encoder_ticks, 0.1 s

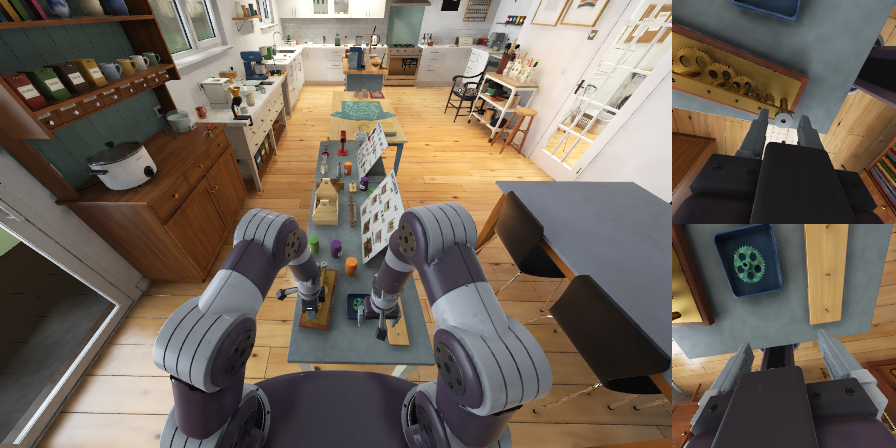R joints -12 16 40 115 1 8 11, 324 -131 134, 0 0 -100, 0 -100 0, 94. L joints -19 27 40 99 -1 15 -69, 377 82 108, 0 1 -100, -100 -2 0, 43. Torso joints 807. Base. Camera 25 0 867, 72 0 -70, 0 -100 0
1907,2235,2504,3362,2061,2138,2177,94,1833,2352,2497,3171,2033,2223,1264,43,807,0,0,2048

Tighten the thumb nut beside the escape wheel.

1907,2235,2504,3362,2061,2138,2177,94,1833,2326,2487,3186,2036,2245,1290,43,807,0,0,2048
